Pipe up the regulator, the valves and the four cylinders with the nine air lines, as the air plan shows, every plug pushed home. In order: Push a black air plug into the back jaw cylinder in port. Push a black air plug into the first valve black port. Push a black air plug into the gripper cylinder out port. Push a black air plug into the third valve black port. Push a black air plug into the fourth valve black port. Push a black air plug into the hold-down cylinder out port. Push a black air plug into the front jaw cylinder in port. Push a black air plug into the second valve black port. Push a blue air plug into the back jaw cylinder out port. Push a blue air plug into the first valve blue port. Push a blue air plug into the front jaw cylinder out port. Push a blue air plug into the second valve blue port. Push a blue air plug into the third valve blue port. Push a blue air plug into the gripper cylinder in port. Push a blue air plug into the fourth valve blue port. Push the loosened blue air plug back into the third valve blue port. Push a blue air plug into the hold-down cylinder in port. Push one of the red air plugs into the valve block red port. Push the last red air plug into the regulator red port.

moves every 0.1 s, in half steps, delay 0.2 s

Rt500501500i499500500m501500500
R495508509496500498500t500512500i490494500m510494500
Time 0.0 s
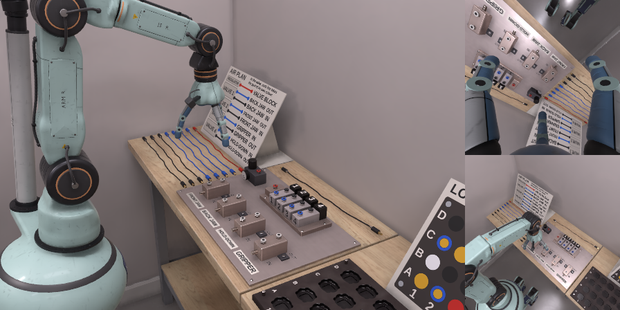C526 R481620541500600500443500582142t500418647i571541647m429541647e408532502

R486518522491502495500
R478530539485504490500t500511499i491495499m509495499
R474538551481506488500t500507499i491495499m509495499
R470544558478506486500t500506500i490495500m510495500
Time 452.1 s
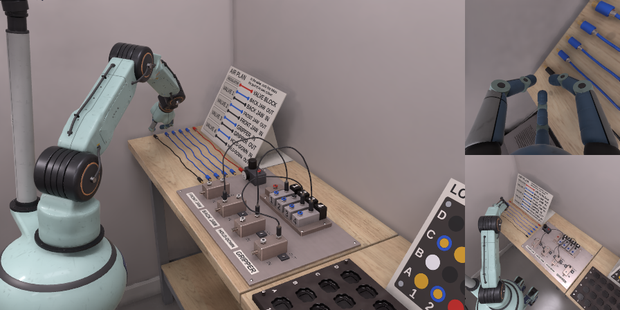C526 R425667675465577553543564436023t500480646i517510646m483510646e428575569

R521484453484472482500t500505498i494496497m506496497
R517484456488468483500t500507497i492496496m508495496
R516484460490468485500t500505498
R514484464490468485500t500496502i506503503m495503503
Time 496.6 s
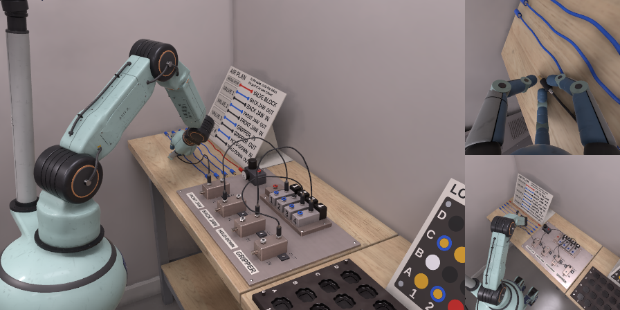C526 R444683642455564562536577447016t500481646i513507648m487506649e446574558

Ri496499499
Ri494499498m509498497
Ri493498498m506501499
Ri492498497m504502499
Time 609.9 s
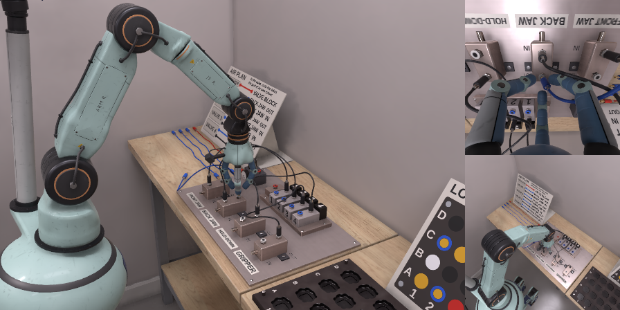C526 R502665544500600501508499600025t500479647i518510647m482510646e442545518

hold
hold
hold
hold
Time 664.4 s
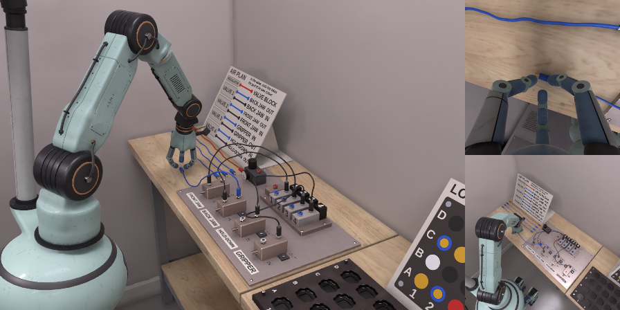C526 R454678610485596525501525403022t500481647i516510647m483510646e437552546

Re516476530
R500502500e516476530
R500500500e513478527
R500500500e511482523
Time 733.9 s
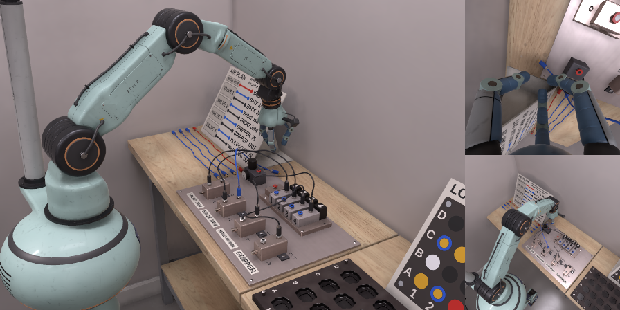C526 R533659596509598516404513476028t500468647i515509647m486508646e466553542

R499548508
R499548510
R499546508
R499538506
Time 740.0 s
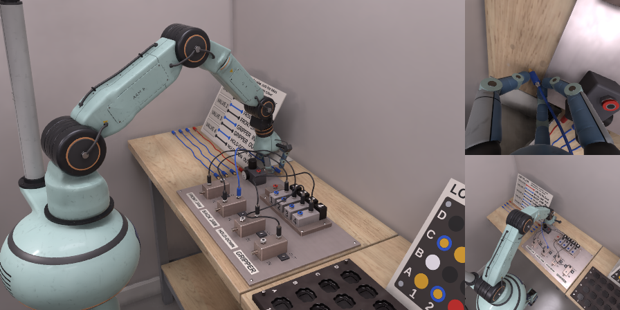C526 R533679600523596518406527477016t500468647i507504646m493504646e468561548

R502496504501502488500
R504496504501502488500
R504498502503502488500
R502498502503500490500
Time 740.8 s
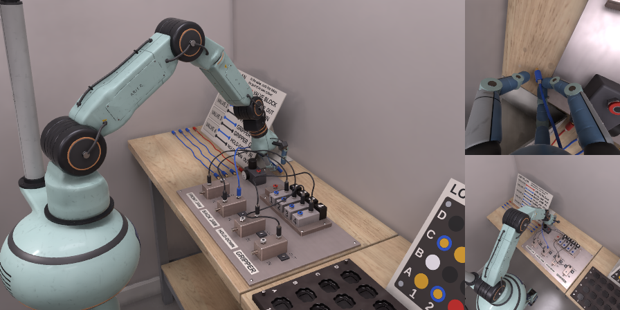C526 R534677601537591519411540479016t500468647i507504646m493504646e465558549

hold
Rt500510500
Rt500508503
Rt500508503
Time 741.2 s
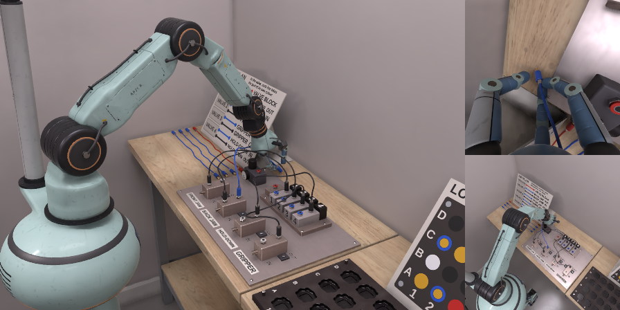C526 R534678601537591519411540479013t500472647i507504646m493504646e465558549

Rt500510501
Rt500514498
Rt500514497
Rt500513496
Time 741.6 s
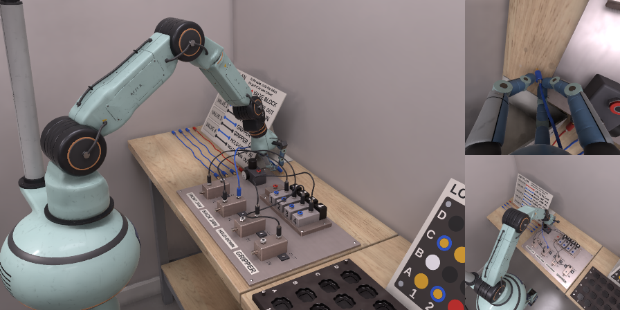C526 R534678601537591519411540479006t500483649i507504646m493504646e465558549

R500500500t500516495i500499500
Rt500516494i499499500m501497500
Rt500517493i499498500m502495499
Ri497496499m503492498
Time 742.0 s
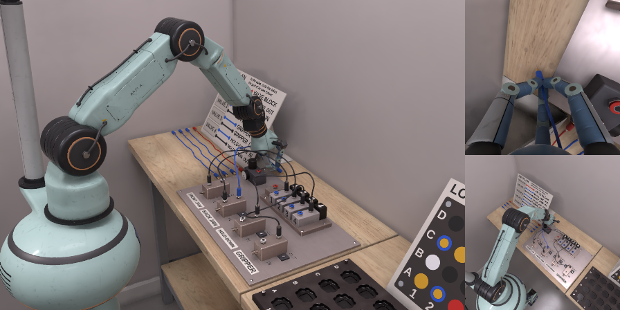C526 R534677601537591519411540479002t500493647i508506647m492507647e465558549

Rt500510493i496494497m505489495
Rt500497499i495495497m506493496
Rt500493502i497498498m503498498
Rt500493503i498500499m503501499
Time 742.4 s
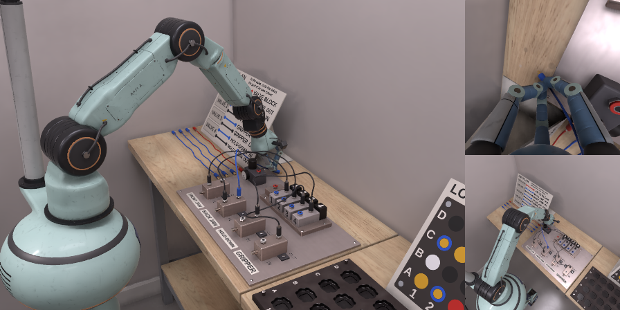C526 R534678601537591519411540479000t500500643i508504647m491502647e465558549

Rt500494503m502502499
hold
Rt500493501i503503499m497504499
Rt500491499i507504500m494505500
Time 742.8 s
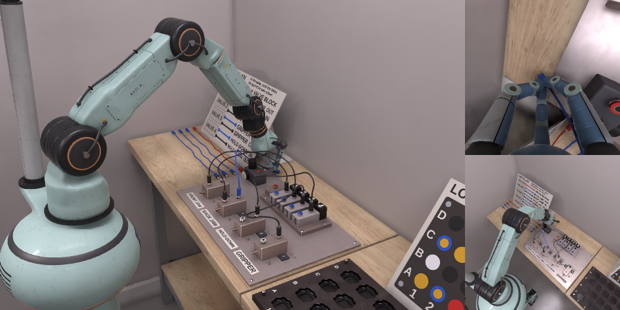C526 R534678601537591519411540479000t500494646i508504647m491504647e465558549

Rt500491499i507504500
Rt500489499i505503500
Rt500486501m498501500
Rt500485502
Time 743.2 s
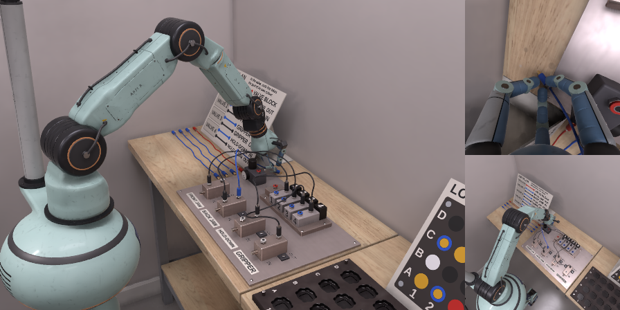C526 R534678601537591519411540479016t500483645i514508647m486508647e465558549

Rt500487501
hold
Rt500496500
hold
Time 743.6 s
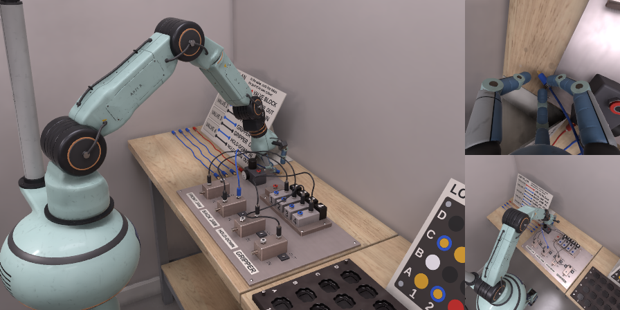C526 R534678601537591519411540479028t500467646i515508646m485508647e465558549

hold
R498500498498500502500
R496500498499500506500
R496500498497502510500
R494502499498502514500
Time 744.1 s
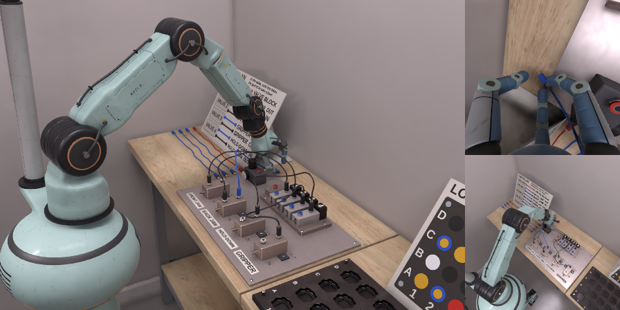C526 R534678601535592518410538478029t500466647i515508646m485508647e465558549

R494502499498500516500
R496500500498500516500
R496502498496500517500
R498504500498500514500
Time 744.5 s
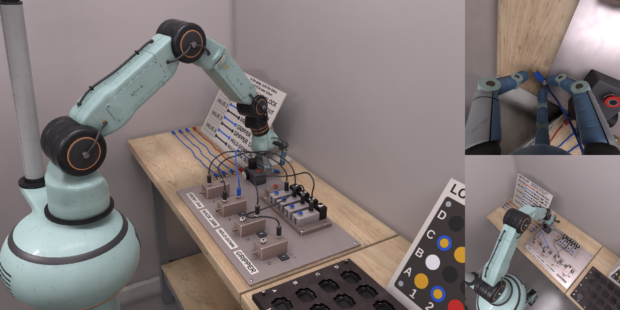C526 R532678600526595516407529479029t500466647i515508646m485508647e467560549

R500506500497500510500
R500506500499500508500
R500506500
hold
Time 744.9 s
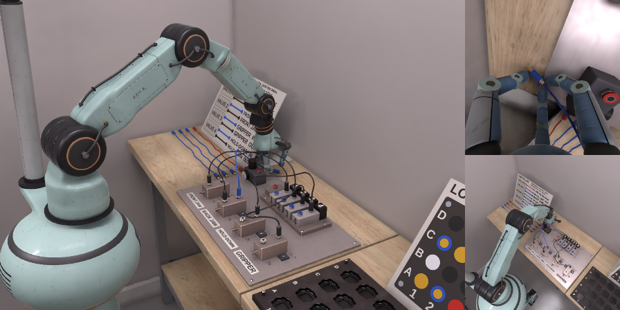C526 R532679600517598514405520478029t500466647i515508646m485508647e469563549

R500502500
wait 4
R500502500
hold
R500502500
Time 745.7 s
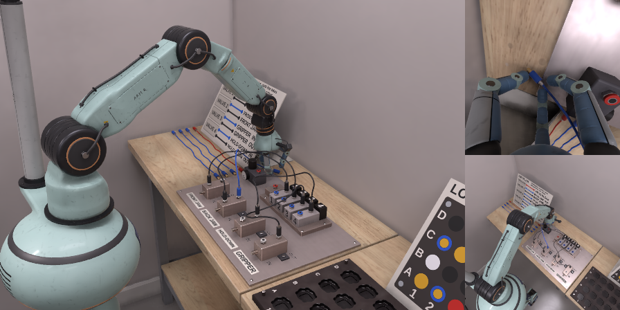C526 R532680600516598514404519478029t500466647i515508646m485508647e469564549

hold
hold
Ri494497500m506497500
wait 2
Ri497498500
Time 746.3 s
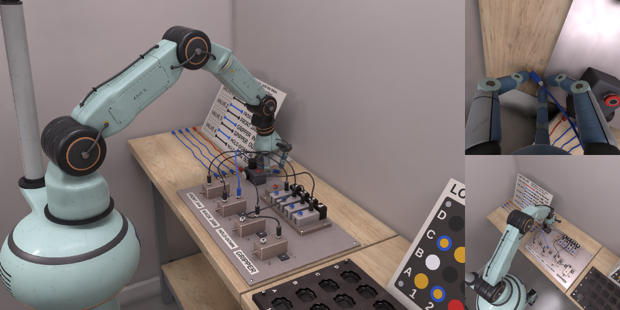C526 R532680600516598514404519478026t500466647i513507647m487507647e469564549

hold
hold
hold
hold
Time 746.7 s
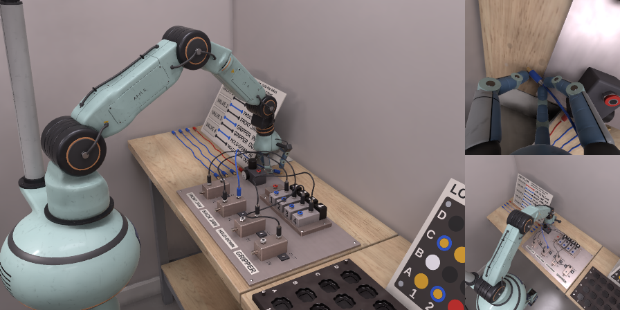C526 R532680600516598514404519478021t500466647i509505647m490505647e469564549

hold
R500496500
R500492500
R502488498
R502486496
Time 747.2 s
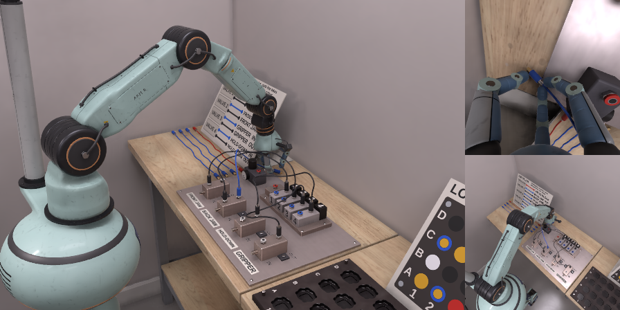C526 R532679600516598514404519478021t500466647i509505647m490505647e469563549

R504484496
R506482495
R509480493
R509480491
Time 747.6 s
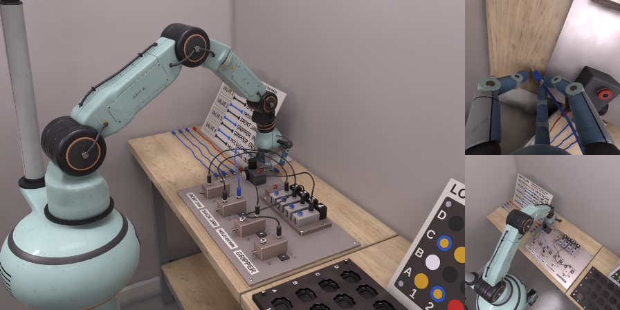C526 R533675599516598514404519478021t500466647i509505647m490505647e468561548

R505488493
R502496498
hold
hold
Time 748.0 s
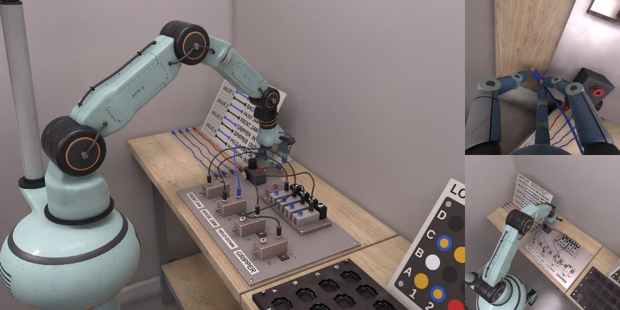C526 R534673598516598514404519478021t500466647i509505647m490505647e468560547

hold
Rt500510502
hold
Rt500511501
Rt500514498
Rt500511498
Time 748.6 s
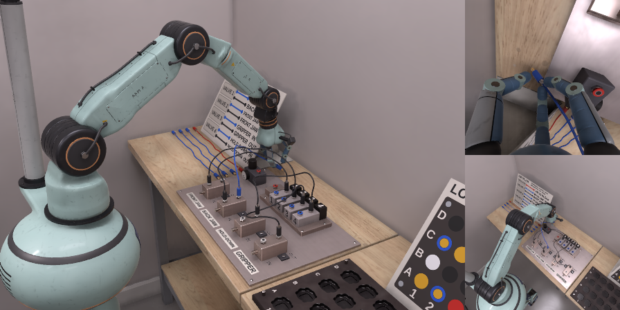C526 R534673598516598514404519478015t500474648i509505647m490505647e468560547

hold
hold
hold
hold
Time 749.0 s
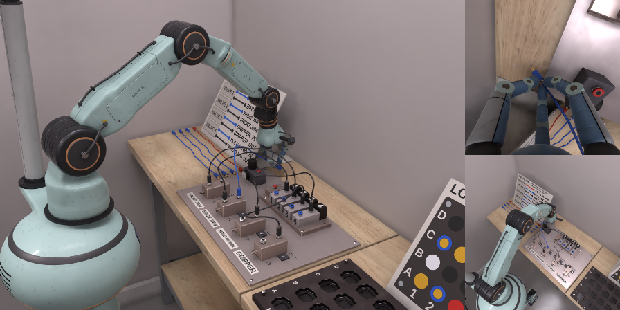C526 R534673598516598514404519478007t500486646i509505647m490505647e468560547

R500490500498502500500
R502480498494502499500
R499470494492504499500
R499464492492504501500
R499460492490504501500
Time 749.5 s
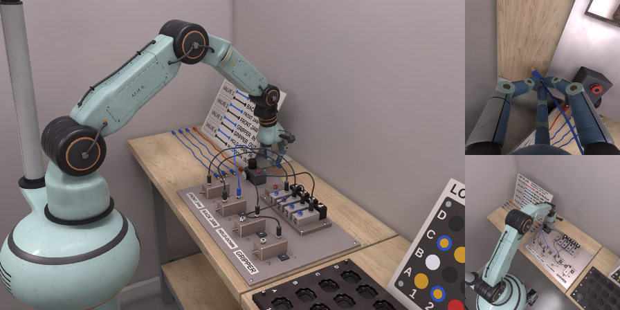C526 R534670598516598512404519479007t500486646i509505647m490505647e467558547

R501462492490504499500
R501460492492508501500
R499460492494514503500
R499460492498516502500
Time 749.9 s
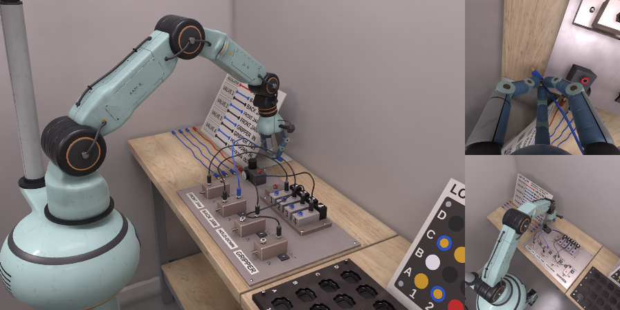C526 R534662596517598505403517481007t500486646i509505647m490505647e465555546

R501460490500518502500
R501462488498520502500
R501462488498520502500
R503462488500522504500
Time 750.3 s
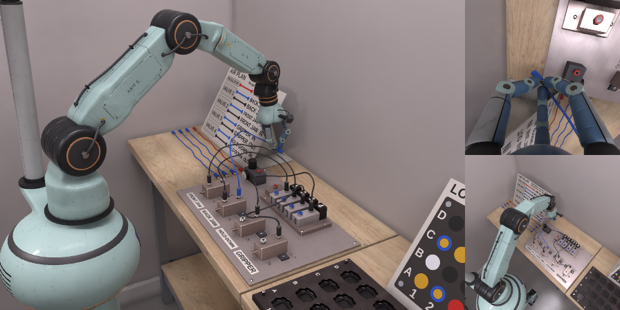C526 R534652593515599501401515495007t500486646i509505647m490505647e463552544

R502464486500524504500
R502470486500526504500
R502474486500528504500
R502476486502528504500
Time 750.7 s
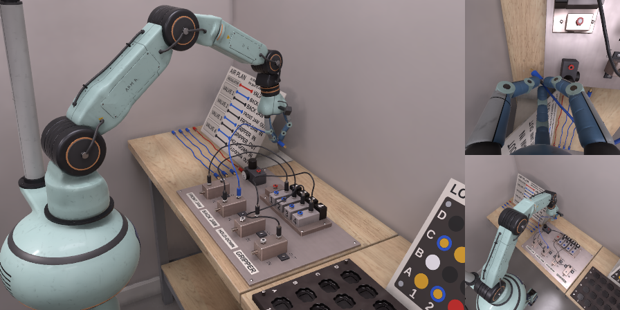C526 R534645591513599499401513510007t500486646i509505647m490505647e462549542

R502476484502528504500
R502478482503530506500
R502478482503530506500
R502480480502528504500
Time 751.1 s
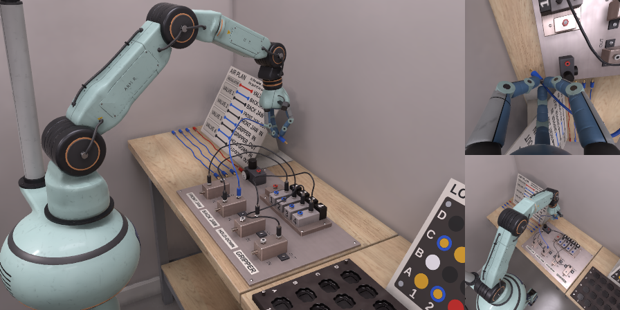C526 R535640587510599498406510531007t500486646i509505647m490505647e462548540

R500480478500528504500
R500484480501528506500
R500484480503530506500
R502486478502528504500
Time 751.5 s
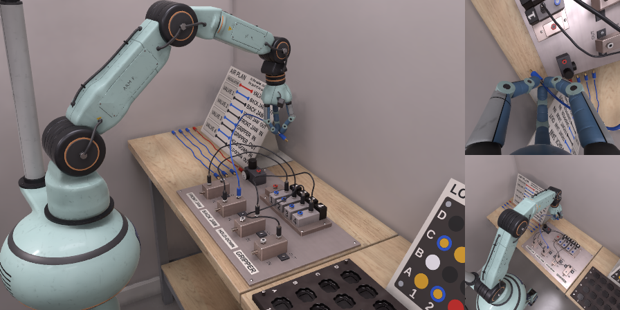C526 R535636583506600498414506551007t500486646i509505647m490505647e462546537

R502486478502528504500
R502486478502530504500
R502488478502530504500
R502492478502528504500
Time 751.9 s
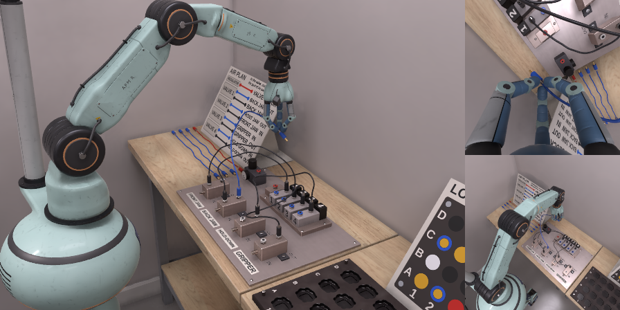C526 R535633578503600499427503569007t500486646i509505647m490505647e462544534

R500494478503528506500
R500494478504528504500
R499494476508528501500
R499494476510526501500
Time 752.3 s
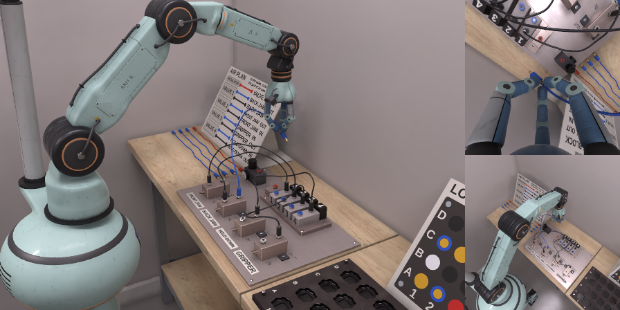C526 R535631573499600501444499583007t500486646i509505647m490505647e462543531

R499496476510528503500
R499496476508528503500
R497496474508528501500
R497496474510528501500
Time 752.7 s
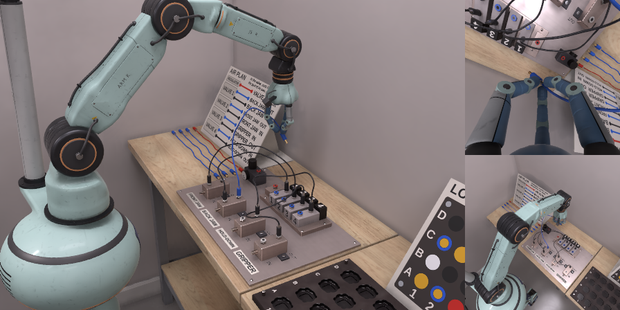C526 R535630568499600509465491593007t500486646i509505647m490505647e461539527

R497496474510526501500
R497498474508528501500
R497498474508528501500
R497498474510528501500
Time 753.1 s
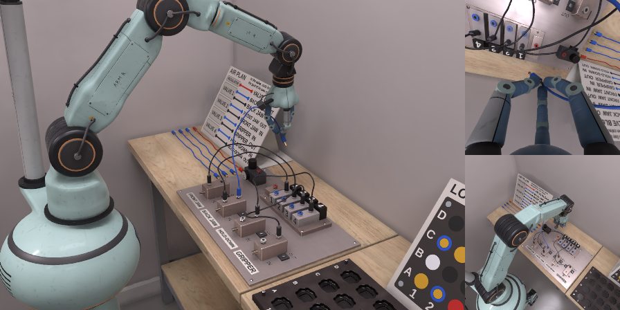C526 R534629562501599516485485598007t500486646i509505647m490505647e458535522

R495496474510528501500
R495498472508528503500
R495498474508526503500
R495500476510528501500
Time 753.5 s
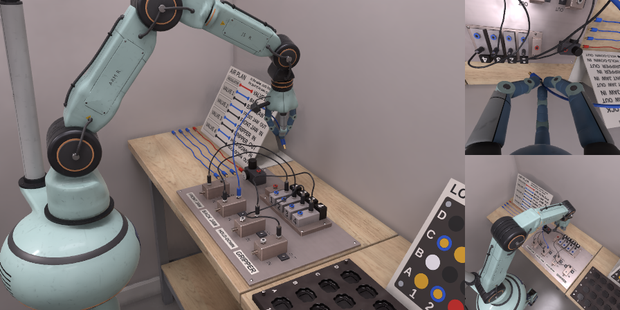C526 R533628557504598522503478598007t500486646i509505647m490505647e455532518

R495498476510528501500
R495498474510528501500
R496500478510526501500
R494504479512524497500
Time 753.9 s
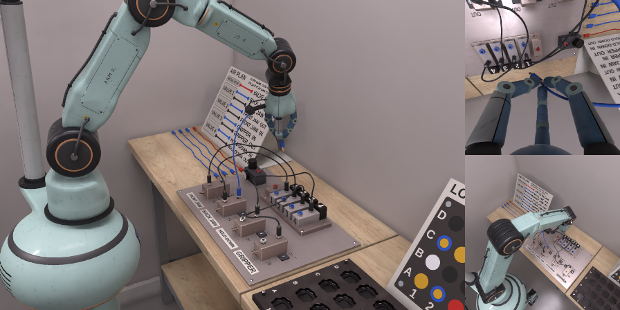C526 R533628552508596527523472593007t500486646i509505647m490505647e452529514

R492510479513524492500
R492516479515524490500
R492522481517522490500
R492530483517520490500
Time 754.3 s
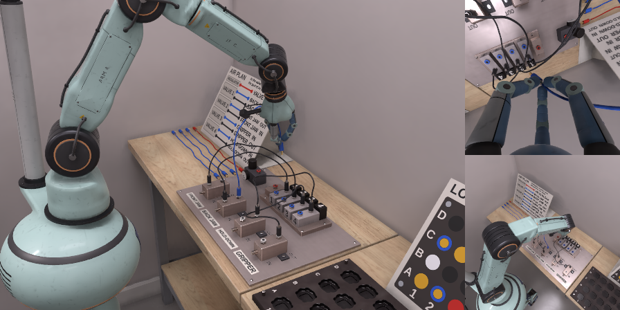C526 R531630548517592534539462584007t500486646i509505647m490505647e448526511

R494534481515522490500
R494536483515522490500
R492536485515520490500
R492538485513518490500
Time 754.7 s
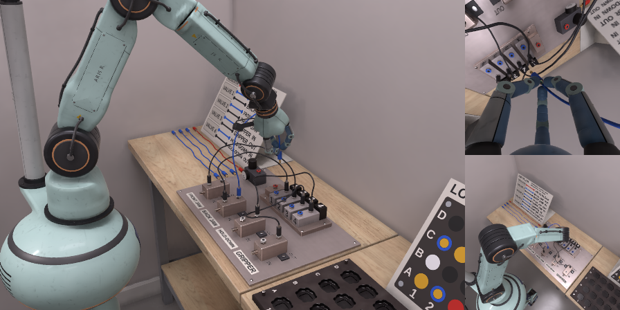C526 R530637544531585542549448569007t500486646i509505647m490505647e447525508

R494536487513518490500
R495530489511516493500
R495520491508512495500
R498510496
